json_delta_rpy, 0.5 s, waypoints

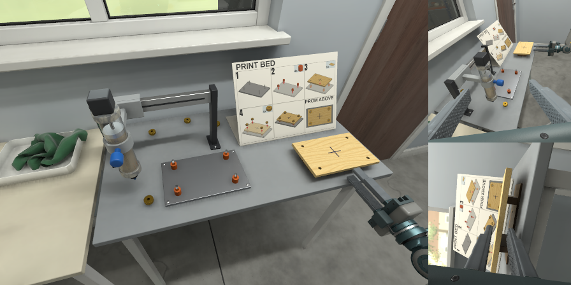R 419 -549 36, 100 1 0, 0 0 -100, 27. L 402 310 391, 37 -82 -44, -91 -41 0, 110. Base. Head -14 44. Camera 132 -20 574, 70 -17 -69, -24 -97 0

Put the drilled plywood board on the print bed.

{"right": {"position": {"x": 48.7, "y": 1.5, "z": -0.1}, "rotation": {"roll": 0.0, "pitch": 0.0, "yaw": -0.5}}, "left": {"position": {"x": 0.1, "y": -0.1, "z": 0.0}}, "base": {"forward": 0.0, "left": -0.1, "turn_left": 0.0}}
